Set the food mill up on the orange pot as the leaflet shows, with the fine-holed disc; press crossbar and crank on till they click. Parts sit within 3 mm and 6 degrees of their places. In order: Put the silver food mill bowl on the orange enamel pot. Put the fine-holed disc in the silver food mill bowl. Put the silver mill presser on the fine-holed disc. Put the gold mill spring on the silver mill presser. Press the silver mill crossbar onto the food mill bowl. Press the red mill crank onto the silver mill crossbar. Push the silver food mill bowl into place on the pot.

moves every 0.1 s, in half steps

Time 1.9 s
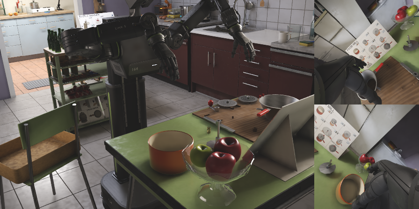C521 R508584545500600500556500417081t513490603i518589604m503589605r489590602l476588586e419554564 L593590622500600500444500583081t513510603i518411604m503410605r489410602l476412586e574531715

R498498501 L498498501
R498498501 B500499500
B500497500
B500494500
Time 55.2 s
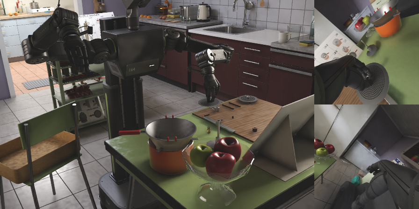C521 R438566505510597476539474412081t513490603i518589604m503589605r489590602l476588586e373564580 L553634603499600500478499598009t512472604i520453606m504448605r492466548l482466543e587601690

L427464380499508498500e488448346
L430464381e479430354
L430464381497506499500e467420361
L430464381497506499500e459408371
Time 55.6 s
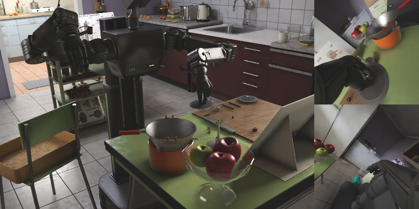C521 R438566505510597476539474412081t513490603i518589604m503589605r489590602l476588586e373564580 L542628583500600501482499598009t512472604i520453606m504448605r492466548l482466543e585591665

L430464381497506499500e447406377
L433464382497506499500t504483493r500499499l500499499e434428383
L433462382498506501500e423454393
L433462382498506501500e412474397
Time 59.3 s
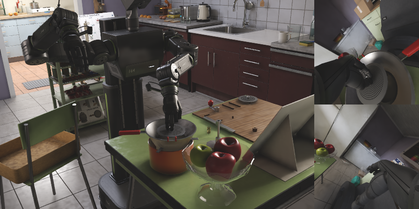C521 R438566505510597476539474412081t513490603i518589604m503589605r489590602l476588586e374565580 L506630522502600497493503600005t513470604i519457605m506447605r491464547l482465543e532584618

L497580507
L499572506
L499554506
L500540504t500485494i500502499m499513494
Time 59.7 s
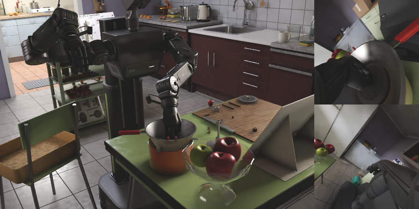C521 R438566505510597476539474412081t513490603i518589604m503589605r489590602l476588586e374565580 L506641523502600496493504600005t513470604i519457605m506447605r491464547l482465543e531590618

L500530504
L500524504
L500516504
hold
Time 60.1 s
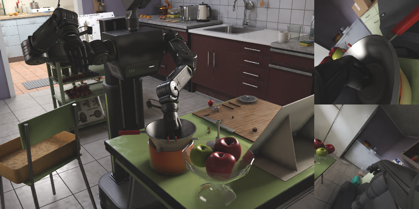C521 R438566505510597476539474412081t513490603i518589604m503589605r489590602l476588586e374565580 L506646523502600496493504600005t513469604i520457605m505447605r491464547l482465543e530593618

hold
hold
hold
L499496503t500493498i500501500m500507497
Lt500500501i500501500m500501500
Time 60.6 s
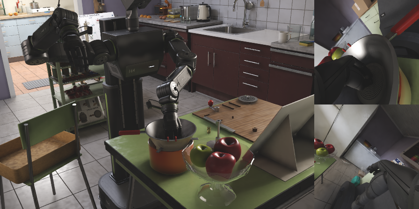C521 R438566505510597476539474412081t513490603i518589604m503589605r489590602l476588586e374565580 L506646523502600496493504600006t513470604i520457605m505446605r491464547l482465543e530593618

L500494504t500501500i500499500m500499500
L500494504t500501500i500498500m500498500
Lt500501499i500497500m500498500
Lt500502500i500496500m500498500
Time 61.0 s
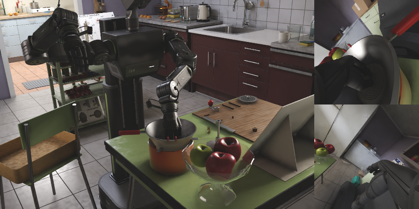C521 R438566505510597476539474412081t513490603i518589604m503589605r489590602l476588586e374565580 L506645523502600496493504600010t513472604i520455605m505444606r491464547l482465543e530593618

Lt500508500i500487500m500493500r500500502l500501503
Lt500514500i500481500m500488499r500501503
Lt500514500i500482500m500488499r501503504l501502505
Lm500494500r500501505l500500503
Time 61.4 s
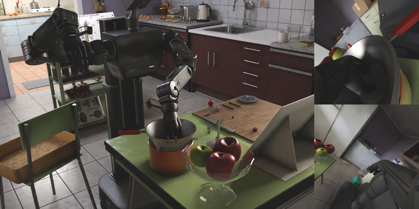C521 R438566505510597476539474412081t513490603i518589604m503589605r489590602l476588586e374565580 L506645523502600496493504600038t513485604i520436605m505432605r492466551l482467546e530593618

Lm500499500l500500503
Lm500502500r500500503
R513502508500496500500 L500484504r500500502
R534512516501490502500 L500460504l501500501
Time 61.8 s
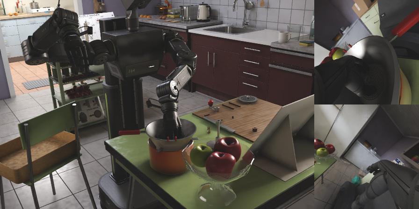C521 R439566506511597477540474412081t513490603i518589604m503589605r489590602l476588586e374565580 L506644523502600496493504600042t512488604i520434605m505433605r492466554l481466549e530593618

R561524525502482503500 L507430510497498499500r500500501e527458501
R586536533502476506500 L519404521496494500500
R604544540503470505500 L534392538496492500500l500501501
R615548545503468505500 L549390554496492500500
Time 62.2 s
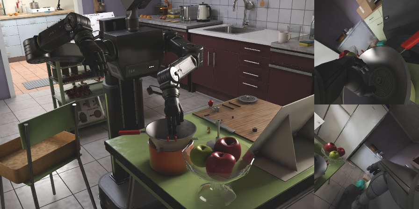C521 R453572510511597479553477418081t513490603i518589604m503589605r489590602l476588586e377563578 L509630526503600494490507599042t512488604i520434605m505433605r492466555l482467550e538585620

R619552547503466505500e540476474 L562396567494490499500
R619552547504466507500e548472471 L572406577494490499500
R621552548504464507500e556472469 L579416585494490499500
R620552546504464507500e564474466 L582424590496490500500
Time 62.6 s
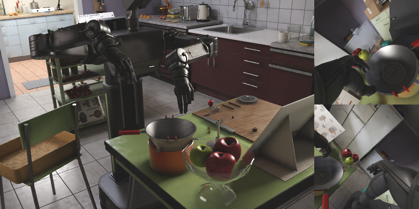C521 R472581517510598484568481429081t513490603i518589604m503589605r489590602l476588586e384559573 L520615538504599490485511598042t512488604i520434605m505433605r492466555l482467550e555577628

R620554546503464505500e568480465 L586430592496490500500
R620554546503466505500e577480464 L587434594497490499500
R621552548503466505500e584484464 L589436593496490498500
R623552546503464505500e593488466 L589436593496490498500e573454594
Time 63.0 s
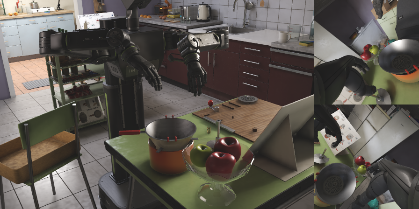C521 R492590525509599488581486444081t513490603i518589604m503590605r489590602l476588586e396555568 L535604552505599486479514597042t512488604i520434605m505433605r492466555l482467550e570572641

R622552545505464504500e598494467 L590438594496490500500e567452600
R622552545505464504500 L588438595496490500500e560460604
R620552546503466505500 L588438595496490500500e553474604
R621552548503466505500 L587438594496490500500e546482604
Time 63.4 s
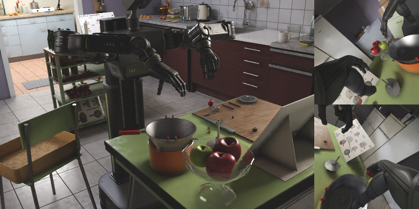C521 R512599532507599492592490461081t513490603i518589604m503590605r489590602l476588586e412555563 L549594567506598483474518595042t512488604i520434605m505433605r492466555l482467550e581565658

R623552546503466505500 L587438594496490498500e540484605
R623550546503464505500 L587438594496490498500e531474611
R622552545503466505500 L587438594494490499500e524474613
R620552546503466505500 L587438594494490499500
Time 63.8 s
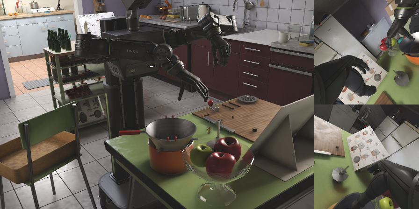C521 R532608539504600496598495479081t513490603i518589604m503590605r489590602l476588586e431558560 L563584581508598480469521593042t512488604i520434605m505433605r492466555l482467550e587561676

R619554544503466505500 L587436594496490500500
R619558544503466505500 L587436594496490500500
R606564538502466503500 L585438590494490499500
R583572532502470503500 L579442585494490499500
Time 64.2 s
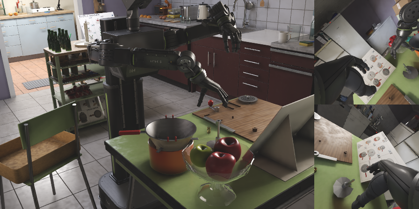C521 R551618546501600499600499499081t513490603i518589604m503590605r489590602l476588586e452568562 L578574596509597477464524590042t512488604i520434605m505433605r492466555l482467550e589562693

R555574522501476502500 L570450574496492498500
R529568512e545548518 L553458559497494499500
R510550505 L533472540
R500530500 L517484522
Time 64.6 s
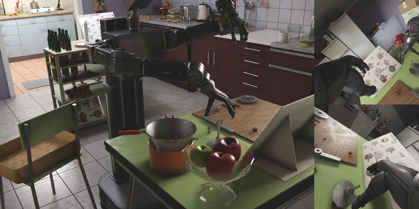C521 R556628548500600499600500507081t513490603i518589604m503590605r489590602l476588586e462576565 L587568605510597476461526588042t512488604i520434605m505433605r492466555l482467550e588564703

hold
R497504499500500500500
L498498501
hold
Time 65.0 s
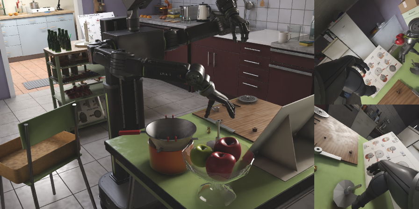C521 R556629548500600499600500507081t513490603i518589604m503590605r489590602l476588586e462577566 L587567606510597476461526588042t512488604i520434605m505433605r492466555l482467550e588564704

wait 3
R496498500
R494498502 L493498497
R493498500
L493498497
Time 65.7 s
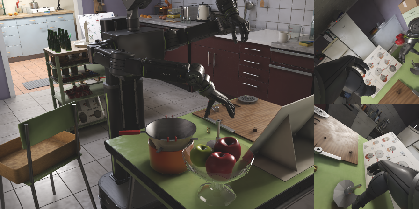C521 R556629548500600499600500507081t513490603i518589604m503590605r489590602l476588586e462577565 L587567606510597476461526588042t512488604i520434605m505433605r492466555l482467550e588564704

R496498500
hold
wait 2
Ri501500500r500493501l500499501
Rm501500500r500468497l501483506
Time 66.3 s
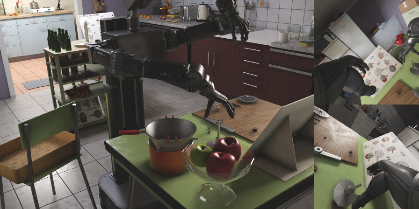C521 R556629548500600499600500507081t513490603i518589604m503590605r489589602l476588586e462577565 L587567605510597476461526588042t512488604i520434605m505433605r492466555l482467550e588564703

Ri502500500m502500500r501447476l505456499
Rr502454458l506447476
Rr502476461l504464460
Rr500496477
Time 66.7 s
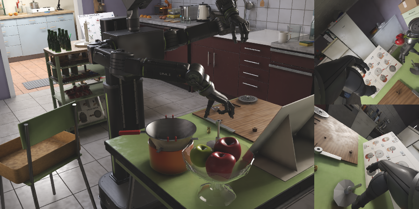C521 R556629548500600499600500507081t513490603i520589604m505589605r491534566l482532567e462577565 L587567605510597476461526588042t512488604i520434605m505433605r492466555l482467550e588564703

Rr500499494l500501485
Rr500500495l500501495
R497506499t500505501i500492501m500494500
R497522499t500511501i500486501m500489500
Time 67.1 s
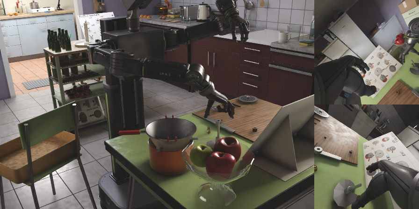C521 R556629547500600499600500507081t513490604i520587605m505588605r491534557l482533551e462577565 L587567605510597476461526588042t512488604i520434605m505433605r492466555l482467550e588564703

R497534499t500511501i500486501m500488500
R497540499t500513500i500489500m500488500
R497540499t500512500i500489500m500488500
R496540500t500512500i500489500m500488500
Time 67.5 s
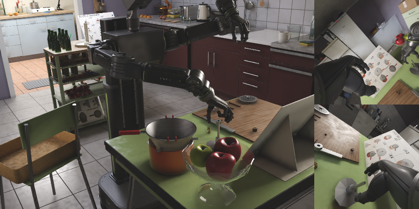C521 R556636547500600500600500507053t513506604i520570606m505573605r492534556l482533550e462581566 L587567605510597476461526588042t512488604i520434605m505433605r492466555l482467550e588564703

R496532500t500513500i500489500m500488500
Rt500511500i500495500m500488500
Rt500509500i500494500m500495500
Rt500503500m500495500
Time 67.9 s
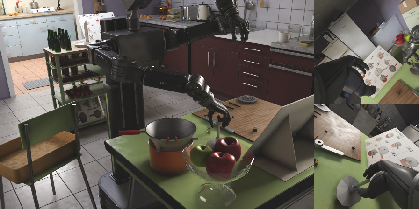C521 R556640547500600500600500507028t513519605i520560606m505559605r492534556l482533550e463583566 L587567605510597476461526588042t512488604i520434605m505433605r492466555l482467550e588564703

Rt500499500i500498500m500499500
Rt501508498i500495499m500494499r500500499l501500499
Rt500502500i500496500m500497500r500500499l501500500
Rt500504500i500494500m500495500r501500500
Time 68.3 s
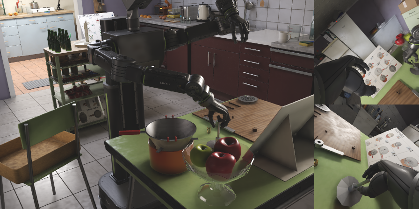C521 R556640547500600499600500507019t513524604i520555605m505555605r492534555l482533550e463583566 L587567605510597476461526588042t512488604i520434605m505433605r492466555l482467550e588564703

Rt499502501i500495500m500496500r500500501
Rt500503500i500494500m500495500
Rt500504500i500494500m500495500
Rt500505500i500495500m500495500
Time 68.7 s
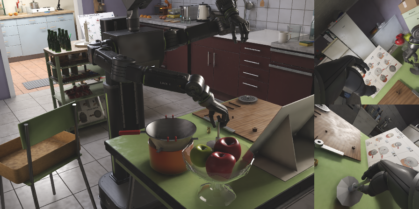C521 R556640547500600499600500507011t513526604i520549606m505550605r492534556l482533550e463583566 L587567605510597476461526588042t512488604i520434605m505433605r492466555l482467550e588564703

Ri500494500m500495500
Rt500505500i500495500m500495500
Rt500505500m500495500
Rt500503499i499497499m500499499r500500499
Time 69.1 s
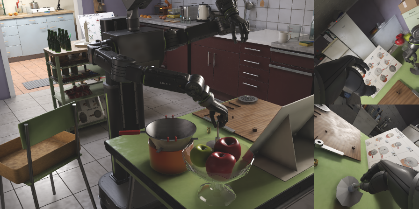C521 R556640547500600499600500507002t513529605i520544606m505545606r492534556l482533550e463583566 L587567605510597476461526588042t512488604i520434605m505433605r492466555l482467550e588564703

Rt500508497i499496498m500497498r500500498l500500498
Ri499496498r500500497
Rt501509497i499495498m500495498l500500498
Rr500500498l500500498
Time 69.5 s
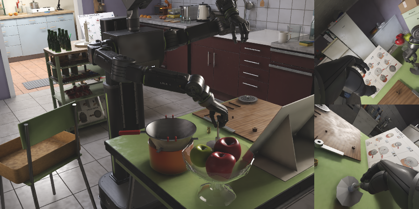C521 R556640547500600499600500507001t513531604i520543605m506545605r492534553l482533548e463583566 L587567605510597476461526588042t512488604i520434605m505433605r492466555l482467550e588564703

Rr500500498
Rr500500498l501500498
hold
Rr500500498l500500498
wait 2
